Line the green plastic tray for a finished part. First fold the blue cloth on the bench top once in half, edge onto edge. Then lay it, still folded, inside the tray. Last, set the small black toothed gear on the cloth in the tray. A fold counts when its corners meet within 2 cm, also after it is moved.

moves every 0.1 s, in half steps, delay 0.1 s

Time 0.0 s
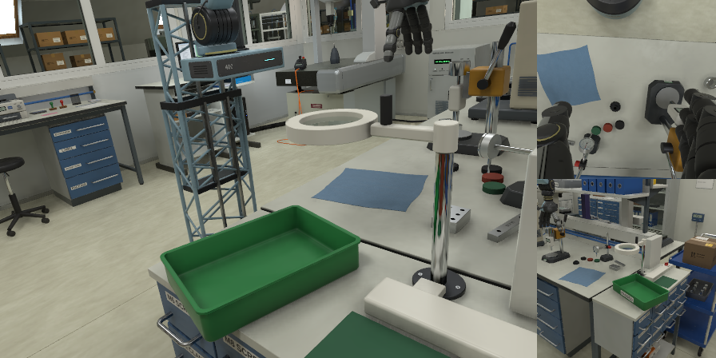C520 R597520539499600500571500571152t500408676i530590678m500590678r470590678e508385573

hold
R493506496500504500500t500503500i500497500m500497500r500497500
R482518490500510500500t500507500i500493500m500493500r500493500
R464534480500520500500t500510500i500490500m500490500r500490500
R445548472500528503500t500511500i500489500m500489500r500489500
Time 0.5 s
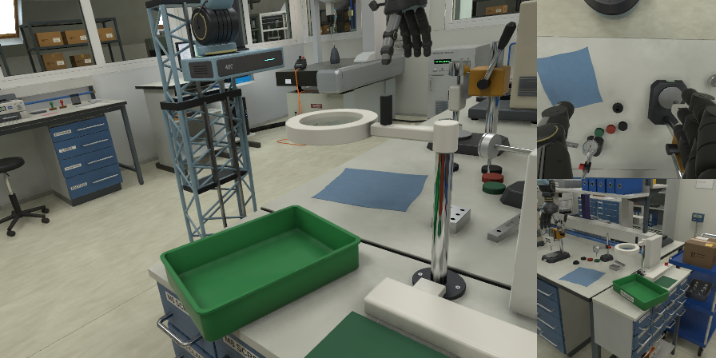C520 R595522538499600500574500567149t500412677i530585679m500585679r470585679e508386572

R436558465500534503500t500509499i500489499m500489499r500489499
R433564465499536501500t500508499i500489499m500489499r500489499
R430566462499538501500t500506500i500490500m500490500r500490500
R427566462500538503500t500506500i500490500m500490500r500490500
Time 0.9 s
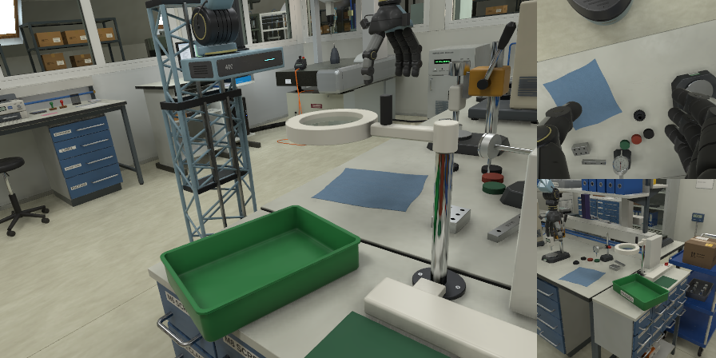C520 R582535530498600500588502547124t500423676i530571678m500571678r470571678e507387570

R427568462500538503500t500507500i500489500m500489500r500489500
R430566462499538501500t500508500i500488500m500488500r500488500
R430566462499538501500t500509499i500488500m500488500r500488500
R429566463499538501500t500509499i500488500m500488500r500488500
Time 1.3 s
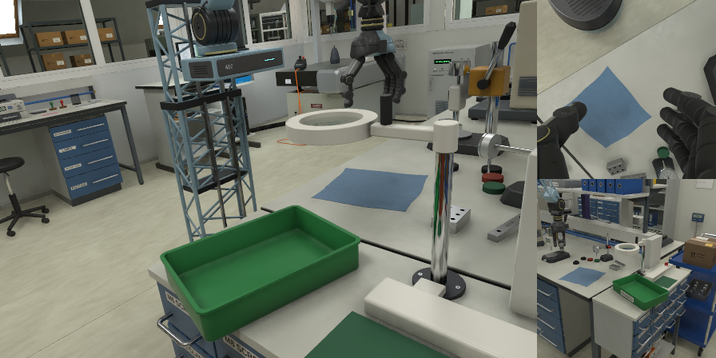C520 R567549522497600501598503520104t500431676i530558678m500558678r470558678e507390564

R427566462500538503500t500509500i500488500m500488500r500488500
R429566463500538503500t500510500i500488500m500488500r500488500
R430566462499538501500t500510500i500488500m500488500r500488500
R430566462499538501500t500511500i500488500m500488500r500488500
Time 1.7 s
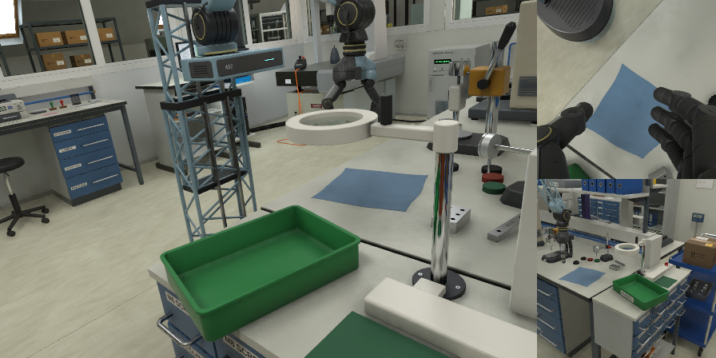C520 R552563514495600502600505492081t500440676i530545678m500545678r470545678e508396557

R429564461499538501500t500510500i500490500m500490500r500490500
R430566462499538501500t500511500i500495500m500495500r500495500
R431564463499536501500t500511500i500496500m500496500r500496500
R433562465500536503500t500512500
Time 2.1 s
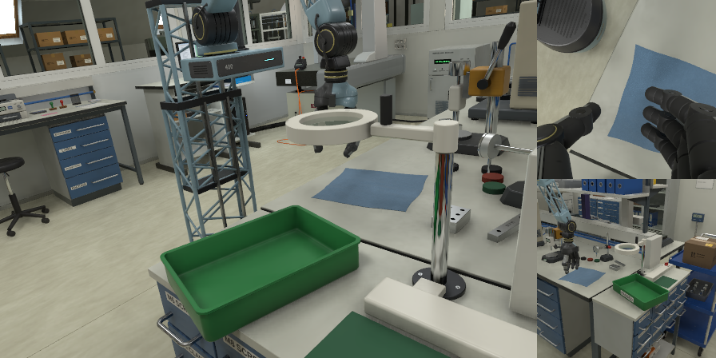C520 R537577506495600503593506464059t500452676i530534678m500534678r470534678e508404548

R444550471499530501500t500512500
R458538479499522501500t500506499i500496499m500496499r500496499
R478522488499512501500t500501500i500499500m500499500r500499500
R490508496t500502500i500501500m500501500r500501500
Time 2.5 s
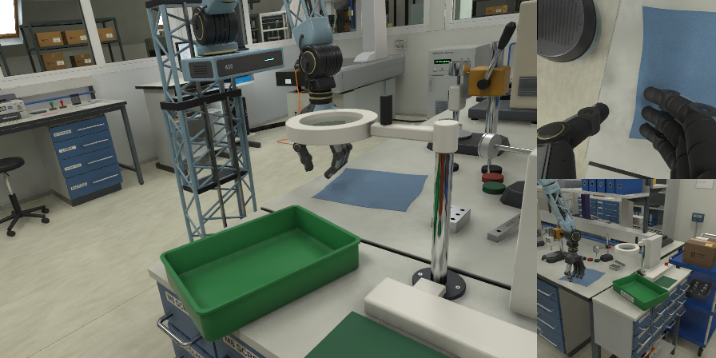C520 R527587500494600504584507447045t500463676i530531678m500531678r470531678e506412541

Rt500505499i500499500m500499500r500499500
Rt500512497i500495499m500495499r500495499
Rt500502500i500501500m500501500r500501500
R507504502
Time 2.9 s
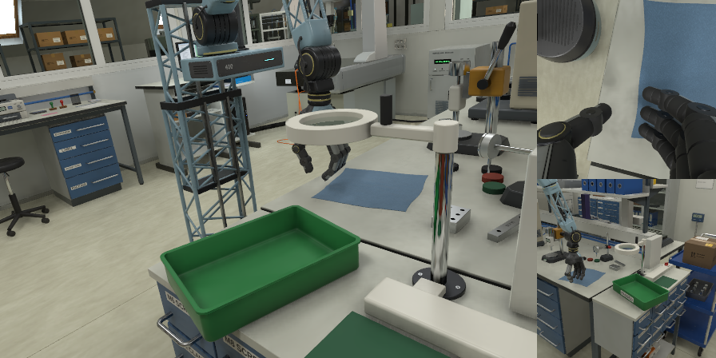C520 R526587500494600504584507446037t500468674i530529677m500529677r470529677e506413540

R518510502
R527516505500502500500
R530520505
R521522505
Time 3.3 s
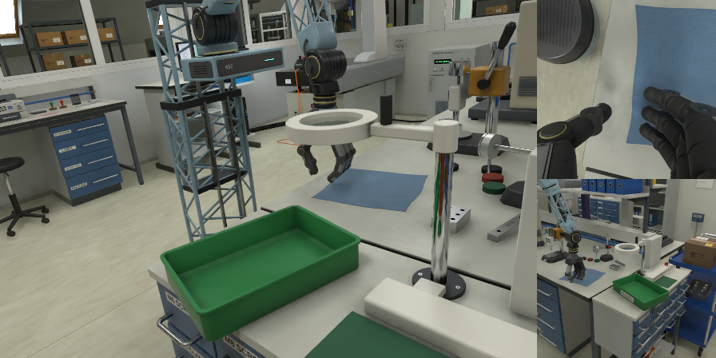C520 R530590501494600504583507445043t500466676i530532678m500532678r470532678e509415540

R510522502
R503524500
R501524499
R500516500
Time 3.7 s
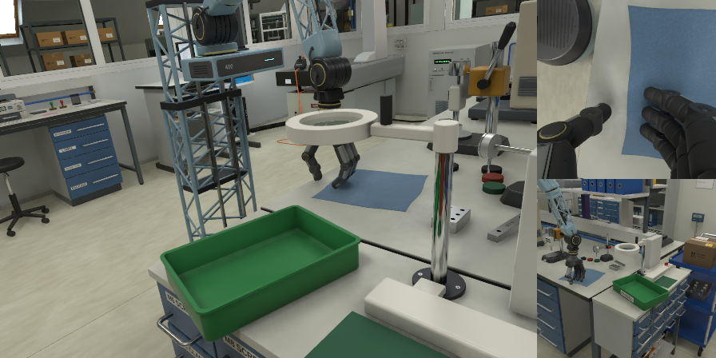C520 R532595501494600504583507445043t500466676i530532678m500532678r470532678e512419539

R499510501
Rm500502501r500501501
Ri500502501
Ri500503502m500503502r500502501
R493510510501502501500
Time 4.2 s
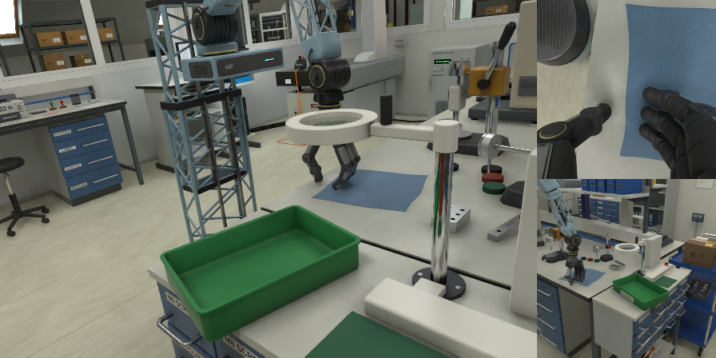C520 R532595501495600503584506445041t500466676i530531677m500531677r470531677e512420538

R483510519501506501500i500504502m500504502r500503501
R474510531503510503500i500503502r500502501
R468510539503512503500
R465510542503512503500
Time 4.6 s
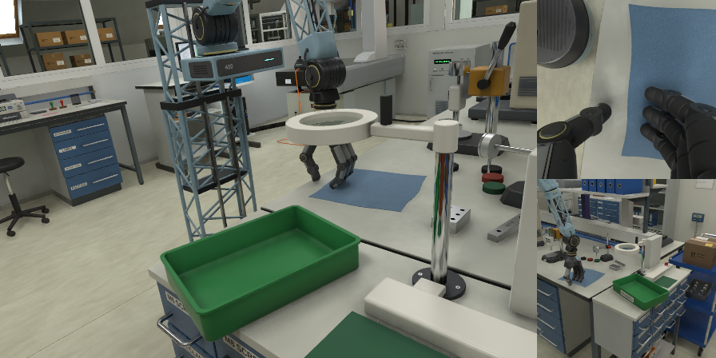C520 R530595503496600503581505442045t500466676i530534678m500534678r470534678e510418539

R462510542504512504500m500499500
R462510542503512506500i500498500r500499500
R462510542503512506500m500498500
R467508540501512504500i500497500
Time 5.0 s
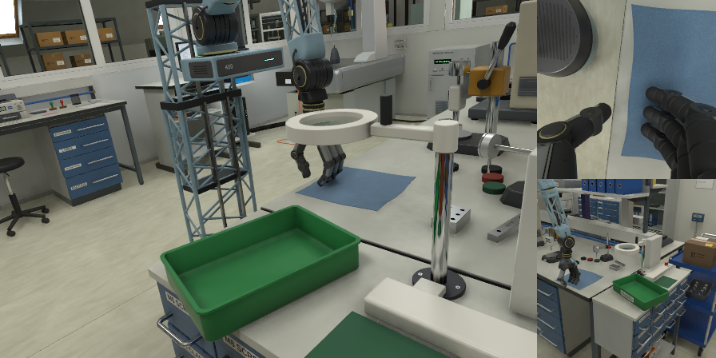C520 R523595511497600503576505435045t500466676i530535679m500535679r470534679e509415540

R470508535503512503500m500498500r500498500
R477508525i500497500m500498500
Rm500498500
Rm500498500
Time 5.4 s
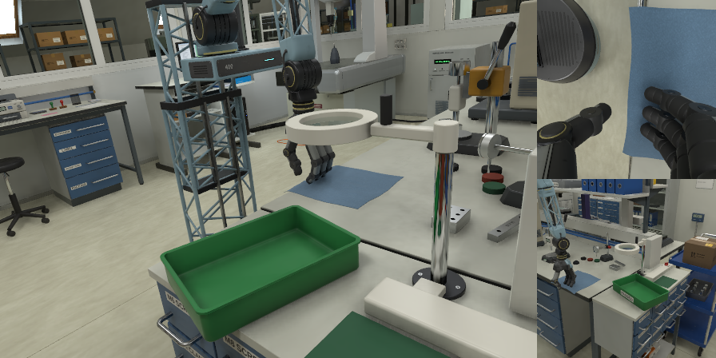C520 R518595517497600504571505429044t500466676i530533678m500533678r470533678e507413540

hold
R499508504r500499500
hold
R499508504503500503500
hold
R499508504500500500500
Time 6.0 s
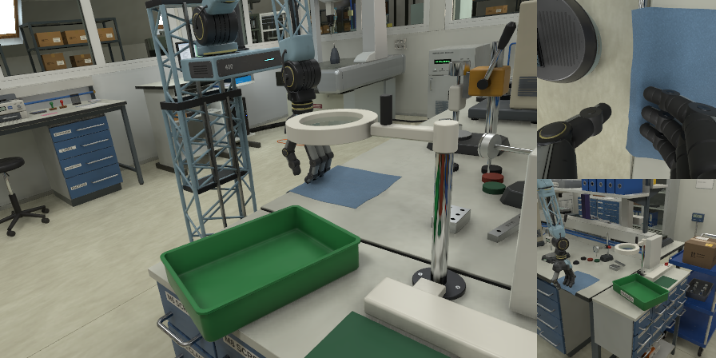C520 R517595518497600504571505429043t500466676i530532678m500532678r470532678e507413540

R497508506496500496500
R493508507489500488500
R491508508483498483500
R491508508476498478500
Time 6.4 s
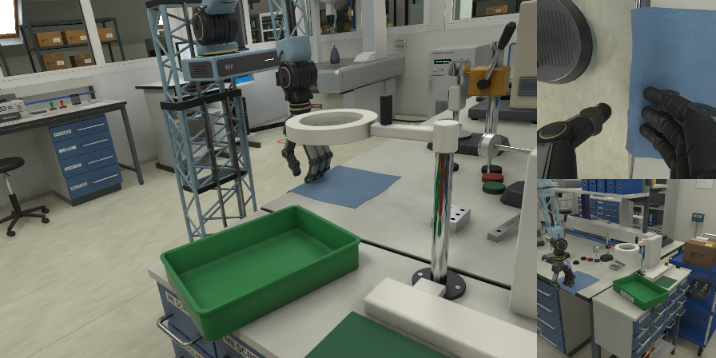C520 R517595518501600499571499429042t500466676i530532678m500532678r470532678e504413539

R493508507474500475500i500501500m500501500r500500499
R494508508474500473500
R494510506474500473500r500501500
R494512503472500471500
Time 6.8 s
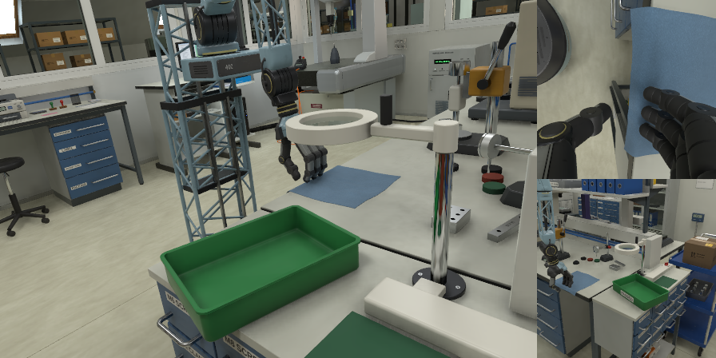C520 R516597519518597482569475432043t500466676i530532678m500532678r470532678e493414533

R497512503472500471500
R499514504472500471500
R499514504472500471500e444584442
R500512503472500471500e444594445
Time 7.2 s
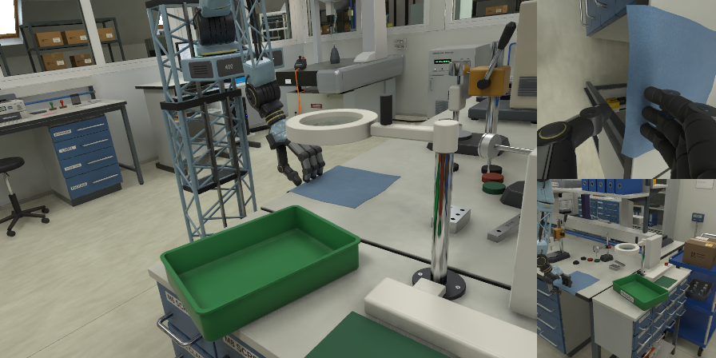C520 R516599519536586464561450439043t500466676i530533678m500533678r470533678e483426522

R499512501472500471500e447602448
R500512500471500473500e453610454
R503512497471500473500
R504510496474500473500
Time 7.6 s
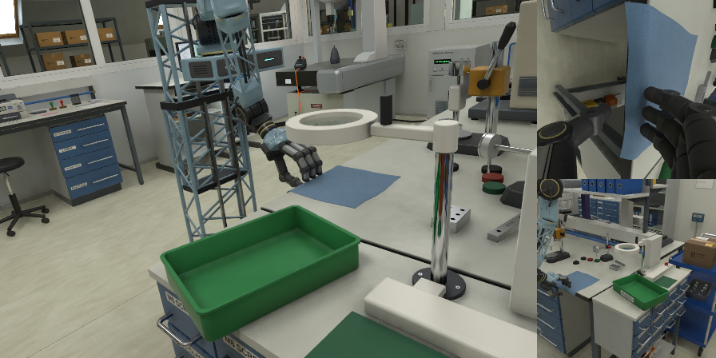C520 R516601519551570449549428451044t500466676i530533678m500533678r470533678e473445512

R504508496476500476500
R507504493482500481500
R513500487486500486500
R513490487492500491500
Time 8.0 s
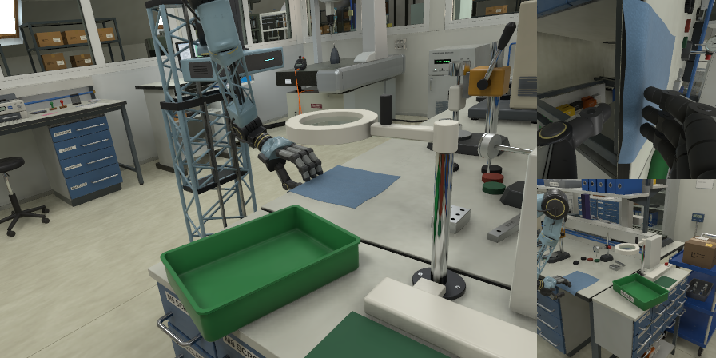C520 R518602518560553440538415462044t500466676i530533678m500533678r470533678e467464507

R509480492
R503470497499500501500
R500470500504500504500
R499476501
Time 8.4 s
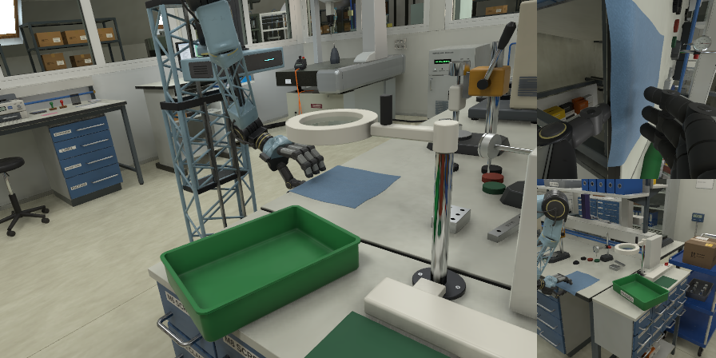C520 R520599515562547438534412467044t500466676i530533678m500533678r470533678e466462507

R500488500
hold
hold
hold
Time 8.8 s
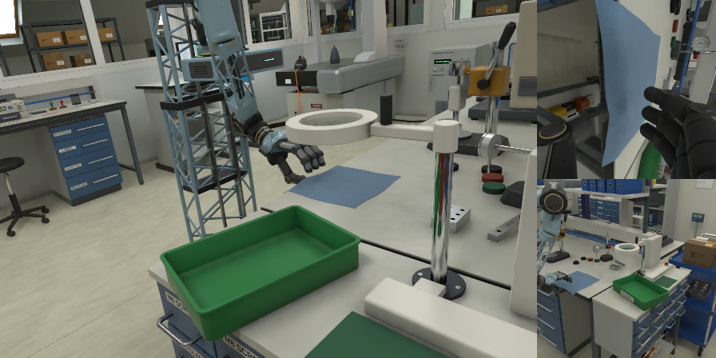C520 R520596516562550439535413465044t500466676i530533678m500533678r470533678e467457508

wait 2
Ri500499500m500499500
R499502501t500503500i500496500m500496500r500496500
R497502503t500507500i500492500m500492500r500493500
R497502503t500510500i500490500m500490500r500490500
R497502503t500512500i500488500m500488500r500488500
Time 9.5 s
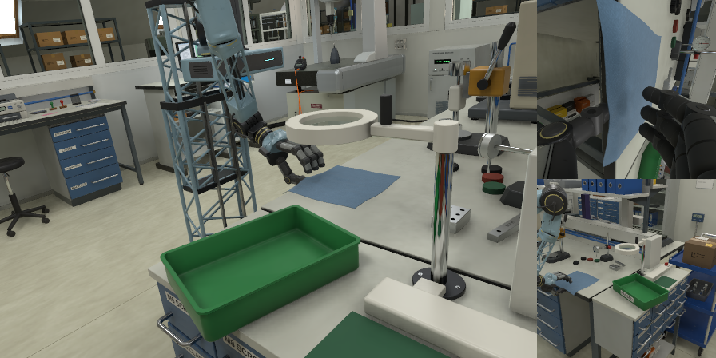C520 R519596516562549439535413465038t500468676i530530678m500530678r470530678e467458508

R497504503t500511500i500489500m500489500r500488500
Rt500503499i500498499m500498499r500498499
R499502501t500500501i500499500m500499500r500499500
R497502503t500502500i500498500m500498500r500498500
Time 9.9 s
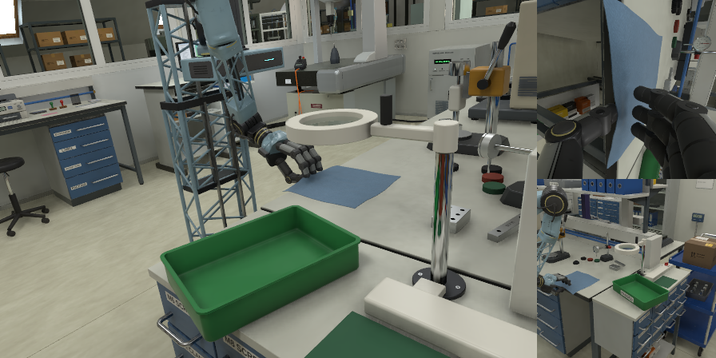C520 R519597516562550439535413465015t500479676i530518678m500518678r470518678e466459508

R497504503t500501500i500499500m500499500r500499500
R497504503t500505498i500497499m500497499r500497499
Rt500502500i500498500m500498500r500498500
R500502503t500502500i500499500m500499500r500499500
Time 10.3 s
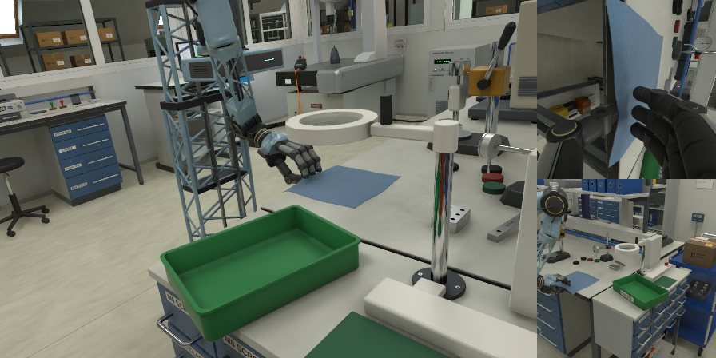C520 R518597517562550439535413465014t500480675i530517678m500517678r470518678e466460508

R500502503t500504499i500498500m500498500r500498500
Rt500501500i500499500m500499500r500499500
Rt500502500i500498500
Rt500499501i500500501
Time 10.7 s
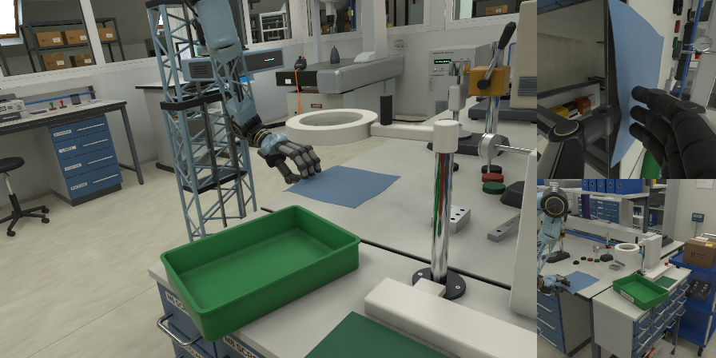C520 R518598517562549439535413465009t500483675i530515678m500516678r470516678e466460507

Rt500507499i500499501m500494498r500499501
Rt500508498i500499500
Rt500509497m500494497r500499500
Rt500508497i500500499m500494497
Rt500508497m500494497
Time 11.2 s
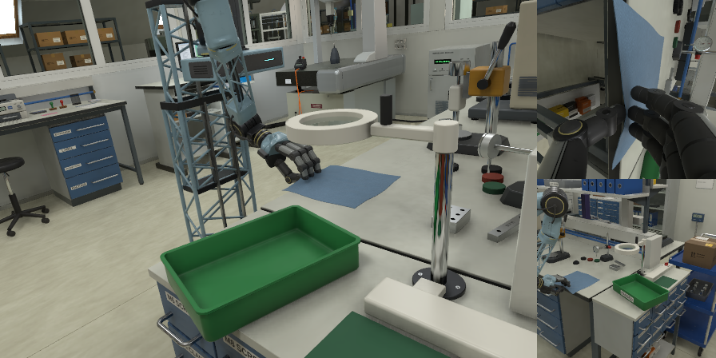C520 R518598517562549439535413465000t500489674i530514678m500512676r470515678e466460507

hold
hold
Rt500506498
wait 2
R500498500504500504500m500494497
R501496499510500510500
R501494499517500517500
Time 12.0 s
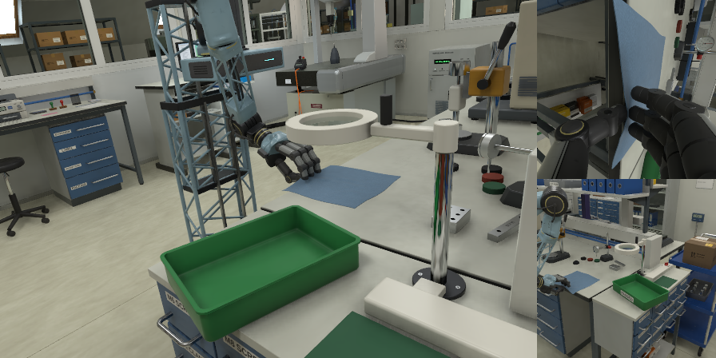C520 R518598517561552440537414463000t500490674i530515678m500513676r470515678e467459508

R501494499521500522500
R503492497525500526500
R504492496528500526500m500494498
R504490496528500526500
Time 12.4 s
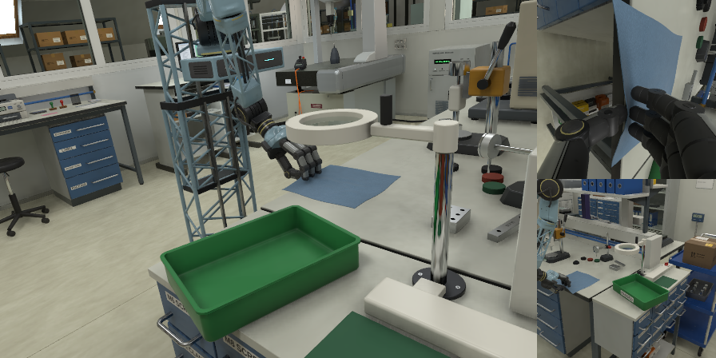C520 R518597517551569449549428451000t500490674i530515678m500513676r470515678e473443513

R504490496528500529500
R504492496528500529500
R506492494529500527500
R504492493529500527500
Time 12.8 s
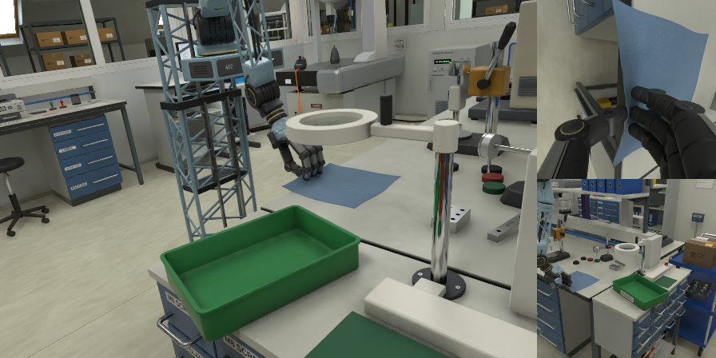C520 R519596517536586464561449439000t500490674i530515678m500513676r470515678e482424523

R506492492526500527500
R510494493526500527500
R509496492528500529500
R506496492528500529500
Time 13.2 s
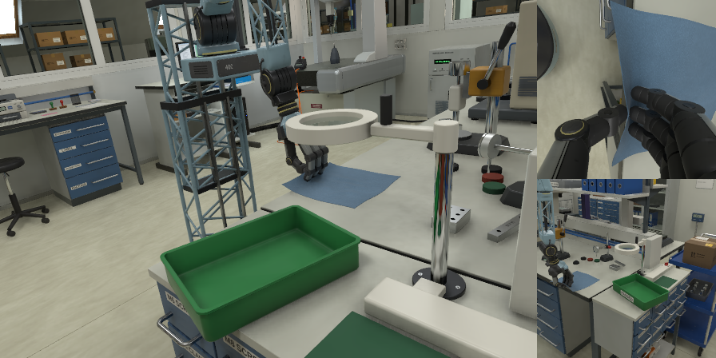C520 R520595516519597482569474432000t500491674i530515678m500513676r470515678e491414533

R509496492526500527500
R510496490526500527500
R510496490526500527500
R509498489526500527500
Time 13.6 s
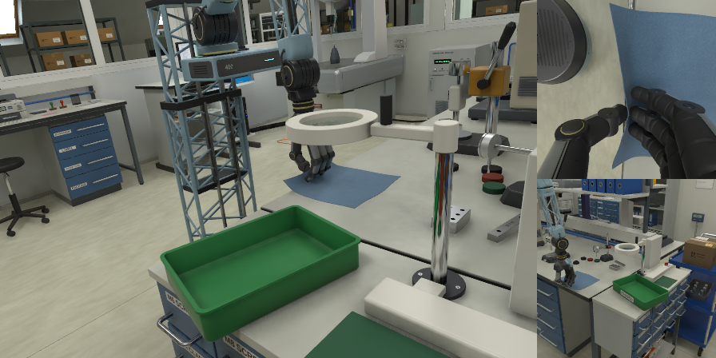C520 R521594515500600501571501430000t500491674i530515678m500513676r470515678e505412540

R507498490526500527500
R507500490528500529500
R510500490526500527500
R512500486526500527500
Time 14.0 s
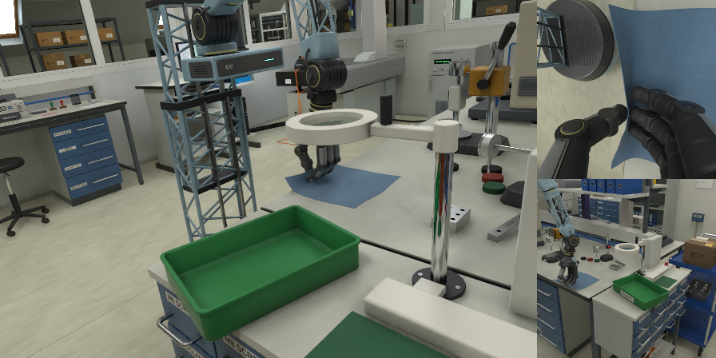C520 R522593513480596520568528432000t500491674i530515678m500513676r470515678e516419542

R514498483526500527500e547568491
R519500479522500523500
R526500475518500519500
R536500462
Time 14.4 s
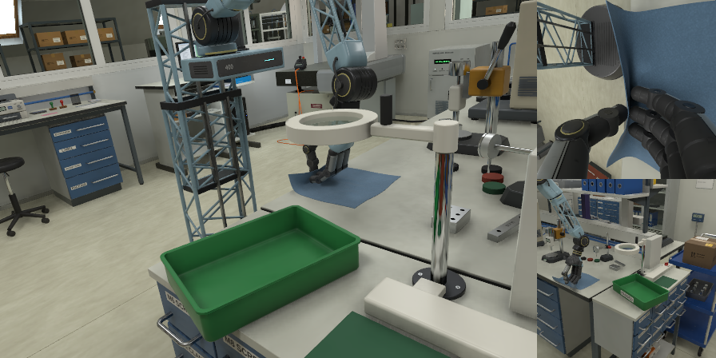C520 R526593510464586536561551439000t500491674i530515678m500513676r470515678e525432540

R546500450
R552500444
R552500444
R552500444
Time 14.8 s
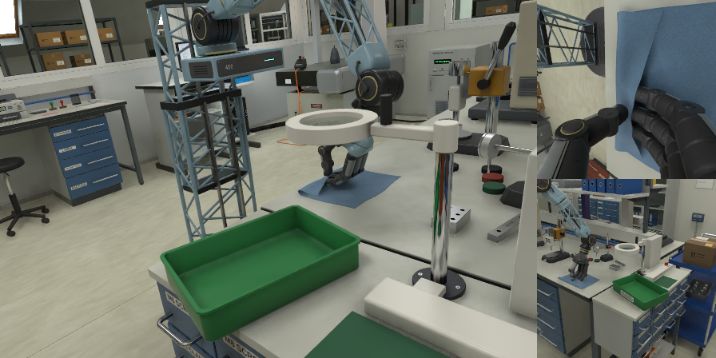C520 R535592499462584538559554440000t500491674i530515678m500513676r470515678e528442537

R552500444
R550500446
R546500450
R539500460
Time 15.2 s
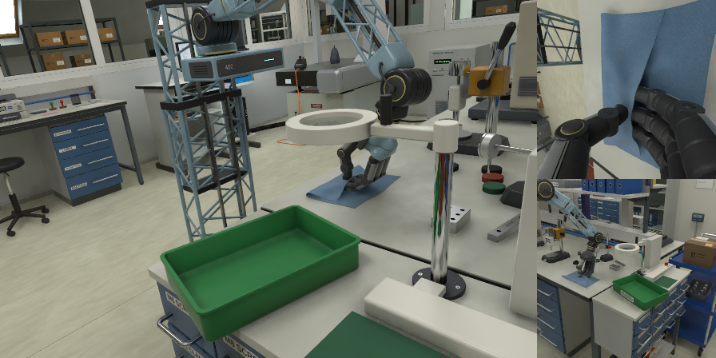C520 R546592488462584538559554441000t500491674i530515678m500513676r470515678e530453535

R530500468500500500500
R525500474
R520500478
R513502487
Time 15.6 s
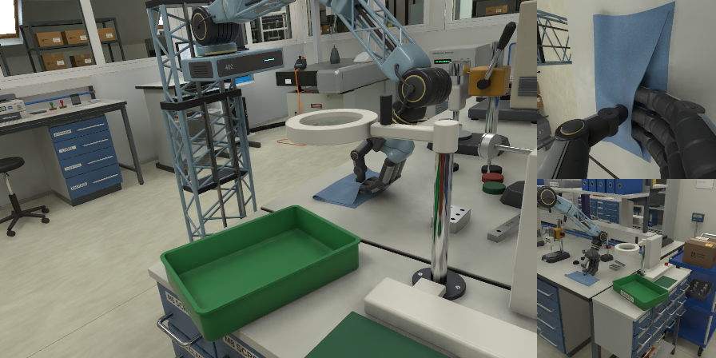C520 R553592481461584538559554441000t500491674i530515678m500513676r470515678e531462533

hold
hold
hold
R500496500t500491502i500501500m500502502r500501500
R501494499t500486502i500504500m500507502r500504500
